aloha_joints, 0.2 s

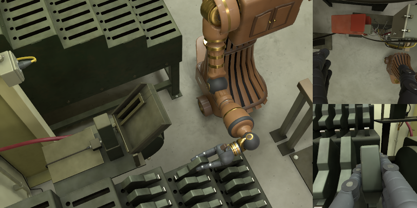R joints 26 10 82 -73 -90 161, 594 -544 942, 1 -99 -14, -100 -1 2, 21, tips 0 -9 154, 23 30 158, 0 29 158, -23 29 158. L joints 21 115 72 -70 108 -107, 362 684 1293, 17 1 -98, 0 -100 -1, 126, tips 0 76 145, 23 -74 147, 0 -74 147, -23 -74 147. Torso joints 692. Camera 1061 -843 2698, -41 12 -90, 38 92 -5
[0.373, 1.999, 1.253, -1.223, 1.888, -1.876, 1.00, 0.000, 0.076, 0.145, 0.023, -0.074, 0.147, 0.000, -0.074, 0.147, -0.023, -0.074, 0.147, 0.458, 0.169, 1.427, -1.266, -1.578, 2.810, 0.16, 0.000, -0.009, 0.154, 0.023, 0.030, 0.158, 0.000, 0.029, 0.158, -0.023, 0.029, 0.158, 0.692]

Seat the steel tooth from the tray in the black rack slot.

[0.394, 1.982, 1.252, -1.243, 1.902, -1.880, 1.00, 0.000, 0.076, 0.145, 0.023, -0.074, 0.147, 0.000, -0.074, 0.147, -0.023, -0.074, 0.147, 0.451, 0.162, 1.427, -1.304, -1.570, 2.813, 0.05, 0.000, 0.060, 0.102, 0.023, -0.026, 0.139, 0.000, -0.033, 0.134, -0.023, -0.026, 0.139, 0.693]
